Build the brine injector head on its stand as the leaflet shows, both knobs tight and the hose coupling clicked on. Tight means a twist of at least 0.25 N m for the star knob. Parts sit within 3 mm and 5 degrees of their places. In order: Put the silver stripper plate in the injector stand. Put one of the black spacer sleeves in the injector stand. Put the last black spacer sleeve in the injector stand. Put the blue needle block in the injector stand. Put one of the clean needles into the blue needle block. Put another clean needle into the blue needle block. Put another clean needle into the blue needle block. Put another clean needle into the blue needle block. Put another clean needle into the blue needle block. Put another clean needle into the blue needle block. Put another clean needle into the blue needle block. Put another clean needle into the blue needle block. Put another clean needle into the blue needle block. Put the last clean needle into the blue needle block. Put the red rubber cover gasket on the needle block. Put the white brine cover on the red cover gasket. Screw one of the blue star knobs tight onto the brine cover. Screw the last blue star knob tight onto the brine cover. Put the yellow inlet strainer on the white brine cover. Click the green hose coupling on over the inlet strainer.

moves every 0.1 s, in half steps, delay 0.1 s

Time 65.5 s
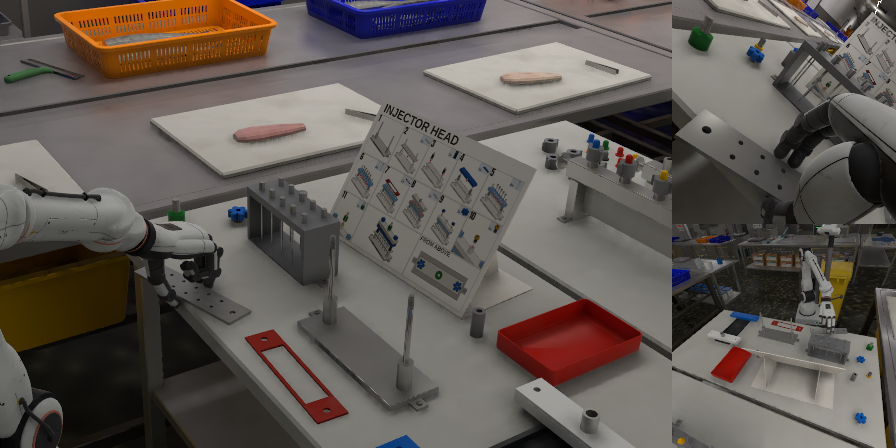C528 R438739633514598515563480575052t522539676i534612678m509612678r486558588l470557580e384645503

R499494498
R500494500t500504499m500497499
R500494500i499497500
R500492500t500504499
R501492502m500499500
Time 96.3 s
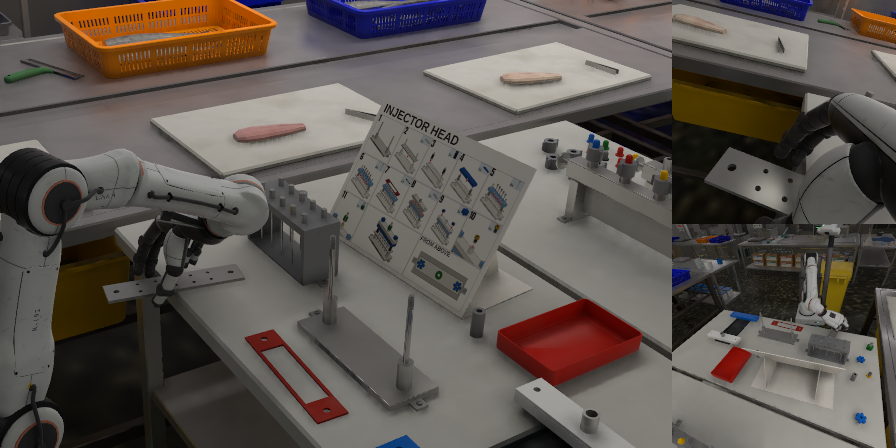C528 R423738637460591491459492591075t522518676i534614678m509615678r486556589l469556582e406645542

hold
hold
R499498496501502497500
R497498497503502492500
R492498497505500485500
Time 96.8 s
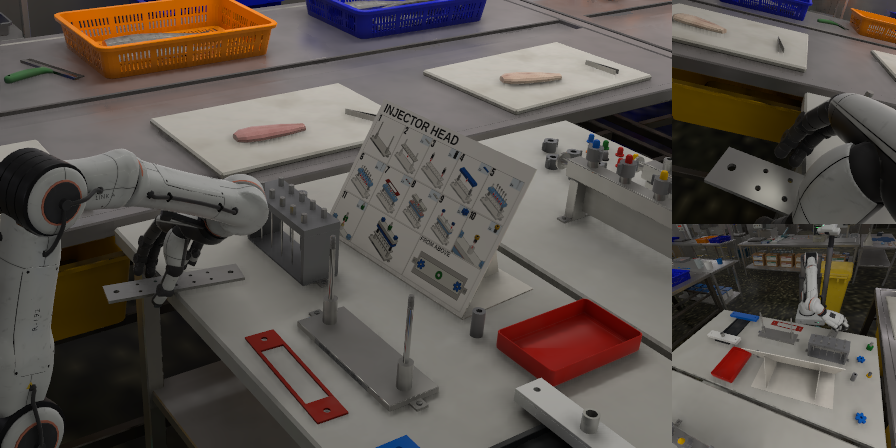C528 R423738637461592491459492591075t522518676i534614678m509615678r486557594l470556584e405645542

R490500495505502479500
R490500495504502477500
R490500495504502477500
R490500495506502476500
R489498493506502476500
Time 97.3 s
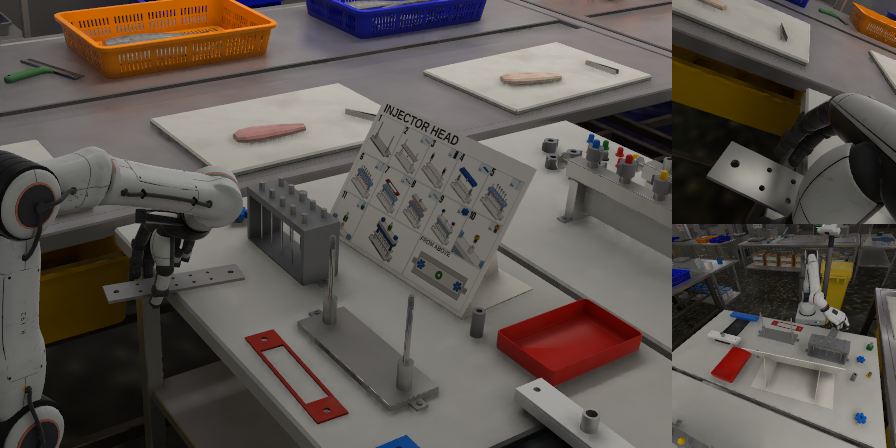C528 R422739637478597495460496591075t522518676i534614678m509615678r486557594l470556584e398643534

R489500493506502476500
R490500495507502478500
R492500497504500483500
R497500497502500489500
hold
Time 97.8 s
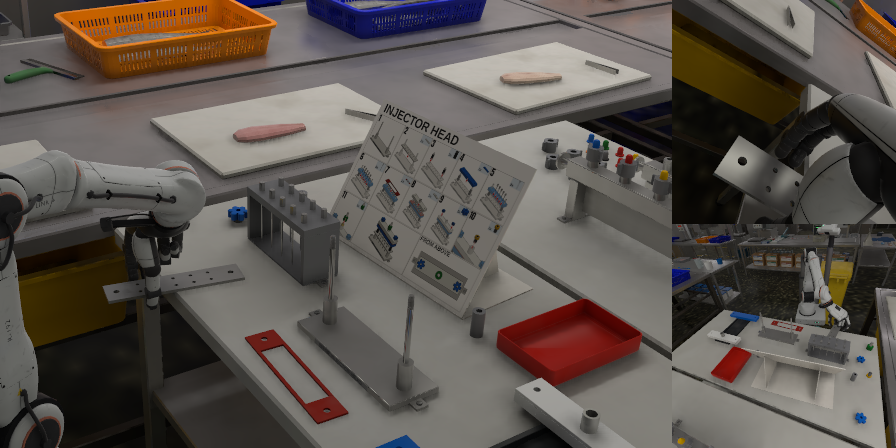C528 R420739636498600500461499592075t522518676i534614678m509615678r486557594l470556584e391642524

R499498498
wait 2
R499500498
R500502500
R500502500
hold
